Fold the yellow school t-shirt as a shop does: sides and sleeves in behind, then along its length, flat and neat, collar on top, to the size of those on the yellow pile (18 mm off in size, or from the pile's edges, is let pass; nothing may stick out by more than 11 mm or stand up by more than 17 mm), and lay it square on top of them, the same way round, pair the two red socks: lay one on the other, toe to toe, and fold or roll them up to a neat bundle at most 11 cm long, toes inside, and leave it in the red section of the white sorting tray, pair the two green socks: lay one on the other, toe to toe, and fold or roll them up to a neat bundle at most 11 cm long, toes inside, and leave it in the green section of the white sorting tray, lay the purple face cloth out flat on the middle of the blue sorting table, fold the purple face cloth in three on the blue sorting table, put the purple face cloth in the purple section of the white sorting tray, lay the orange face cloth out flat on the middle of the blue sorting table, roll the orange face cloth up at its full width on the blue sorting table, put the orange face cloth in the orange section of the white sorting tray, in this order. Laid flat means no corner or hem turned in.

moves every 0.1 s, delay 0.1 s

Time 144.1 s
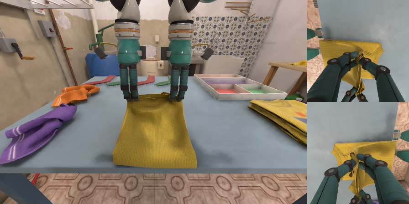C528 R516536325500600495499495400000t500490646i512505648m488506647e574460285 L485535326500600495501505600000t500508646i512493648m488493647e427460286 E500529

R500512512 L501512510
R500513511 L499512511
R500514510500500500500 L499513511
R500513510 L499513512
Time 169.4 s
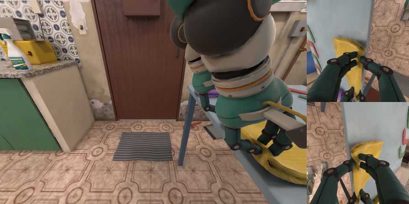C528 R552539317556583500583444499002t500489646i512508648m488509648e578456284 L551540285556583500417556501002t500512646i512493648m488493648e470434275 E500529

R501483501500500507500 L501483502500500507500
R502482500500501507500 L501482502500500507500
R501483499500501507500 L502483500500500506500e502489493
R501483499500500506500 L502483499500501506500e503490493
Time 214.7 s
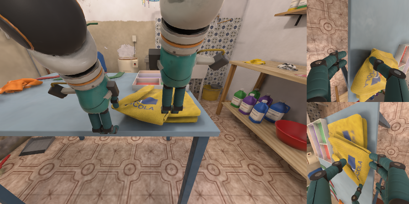C528 R510530315500583556499556417054t500464645i512535646m488535647e569436281 L471545314500588548499452588054t500536646i512465647m488465647e420440281 E500529

R497505499503500500500t500506499i500496499m500495499 Lt500500499
R495508498504500500500t500503500i500498500m500498500e488505504
R494510498504501500500t500508499i500494499m500494499e486507504
R493511497505500500500t500498500i500501500m500501500
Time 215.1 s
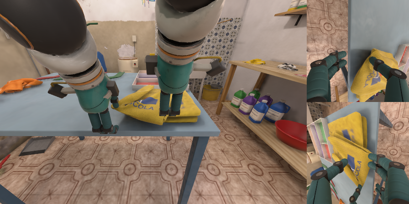C528 R508533315501580560499560420046t500469645i512532646m488531646e565438282 L471545314500588548499452588054t500536645i512465647m488465647e420440281 E500529

R494509498506500500500 Lt500499500
R495511498505500500500i500503501
R495511499505500500500
R495511499505500500500 Lt500500501
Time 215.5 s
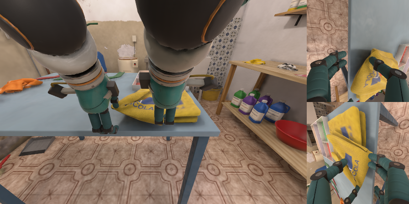C528 R505537314501575566499566425050t500466645i512533647m488532646e560444284 L471545314500588548499452588054t500536645i512465647m488465647e420440281 E500529

R494511499505500500500
R494512499505500500500
R495512499505500500500t500502501i500497500m500498501
R496512500505500500500t500503500m500498500e486512502
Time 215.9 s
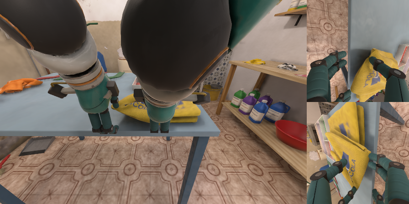C528 R503542314501570572499572430050t500466645i512533647m488532646e555450286 L471545314500588548499452588054t500536646i512465647m488465647e420440281 E500529

R496511501505500500500t500502500i500498500
R495511502504500500500
R495511503504500500500
R496510503503500500500
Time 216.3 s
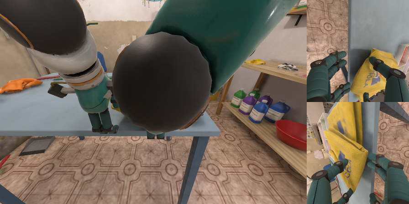C528 R501547315501565576499576435046t500468645i512531647m488531646e550455286 L471545314500588548499452588054t500536646i512465647m488465647e420440281 E500529

R497508503503500500500
R498506503
R498504502501500500500
R499502501501500500500
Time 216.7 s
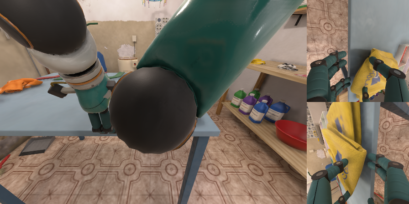C528 R500549316501563578499578437046t500468645i512531647m488531646e549459286 L471545314500588548499452588054t500536646i512465647m488465647e420440281 E500529

hold
Lt500500499
hold
Rt500496500i500504500m500504500
R499500501
R498500502500500499500t500496500m500504500
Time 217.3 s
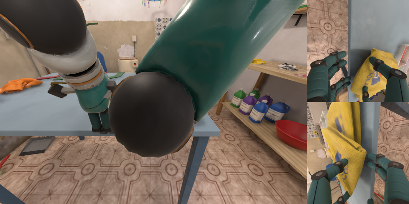C528 R500549316501562578499578438051t500465645i512534647m488533646e548459286 L471545314500588548499452588054t500536645i512465647m488465647e420440281 E500529

R499500504t500495500i500504500m500505500
R500500506i500504500
R500500509t500496500i500504500m500504500 Lt500500501
R500501510t500498500
